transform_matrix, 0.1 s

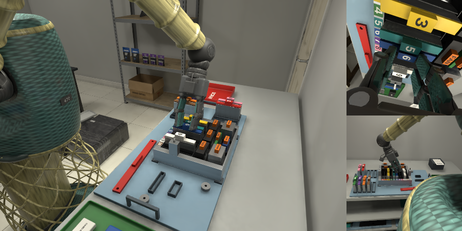R 676 -29 999, -10 -44 -89, 98 -20 -1, 38. Base. Camera 784 -605 1372, -22 83 -51, 97 25 -1
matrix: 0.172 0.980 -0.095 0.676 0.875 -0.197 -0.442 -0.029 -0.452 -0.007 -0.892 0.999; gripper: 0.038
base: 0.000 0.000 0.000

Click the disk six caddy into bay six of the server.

matrix: 0.169 0.981 -0.099 0.676 0.875 -0.196 -0.443 -0.029 -0.453 -0.011 -0.891 1.002
